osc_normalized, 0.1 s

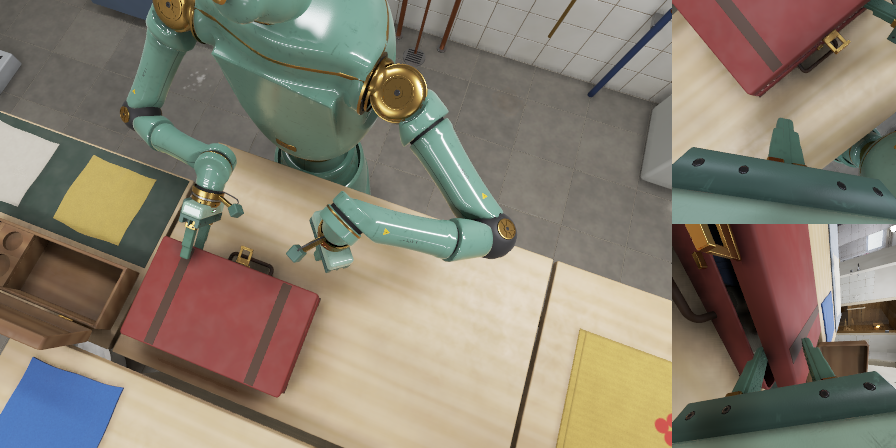R 501 -52 107, 87 8 -49, 48 4 87, 49. L 392 228 193, 18 -18 -97, -71 -70 0, 0. Base. Camera 552 346 1060, -26 -13 -96, -46 89 0

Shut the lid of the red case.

[-0.007, 0.004, -0.011, 0.000, 0.000, 0.000, 0.11, 0.000, 0.000, 0.000, 0.000, 0.000, 0.000, 1.00, 0.000, 0.000, 0.000]
